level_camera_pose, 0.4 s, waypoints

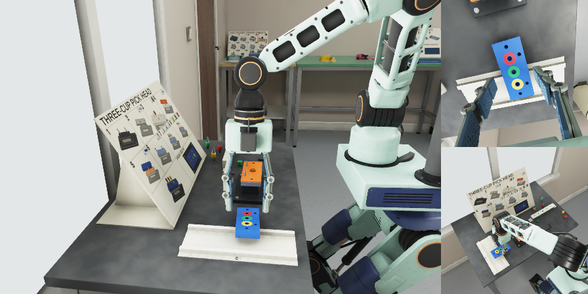R 51 393 637, -2 99 -14, 99 1 -10, 68. Camera 1314, -1 38 93, 100 2 0
R513598409498599486599501490068

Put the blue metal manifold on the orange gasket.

R513600409498599485600501490067
